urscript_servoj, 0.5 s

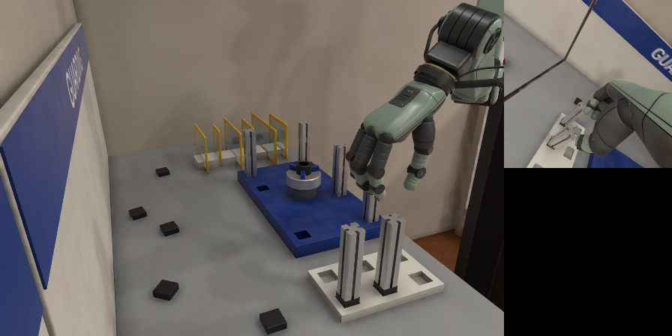R joints -43 18 103 -21 -90 31, 545 353 233, 0 0 -100, 99 10 0, 46, tips 19 24 149, 27 89 150, 5 89 150, -16 89 145. Torso joints 835. Base. Camera 900 873 532, -20 -89 -41, -97 23 -4
servoj([-0.7499, 0.3060, 1.7961, -0.3707, -1.5662, 0.5454])
rq_move(154)
set_thumb([0.019, 0.024, 0.149])
set_index([0.027, 0.089, 0.150])
set_middle([0.005, 0.089, 0.150])
set_ring([-0.016, 0.089, 0.145])
set_torso([0.835])
set_base([0.000, 0.000, 0.0000])

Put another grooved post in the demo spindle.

servoj([-0.7650, 0.2809, 1.6991, -0.3825, -1.4534, 0.6042])
rq_move(155)
set_thumb([0.020, 0.024, 0.149])
set_ring([-0.016, 0.090, 0.145])
set_base([0.000, 0.000, -0.0001])
